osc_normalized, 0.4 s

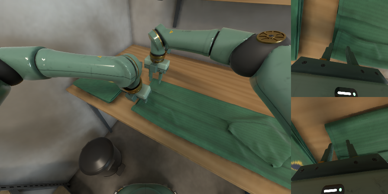R 645 -53 59, -1 0 -100, -47 -88 0, 40. L 514 22 57, 29 -16 -94, -47 -88 1, 40. Base. Head 0 50. Camera 225 0 414, 64 0 -77, 0 -100 0

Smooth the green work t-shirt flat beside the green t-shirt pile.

[0.007, 0.005, -0.014, 0.000, 0.000, 0.000, 0.26, 0.003, -0.007, -0.010, 0.000, 0.000, 0.000, 0.27, 0.000, 0.000, 0.000, 0.000, 0.000]
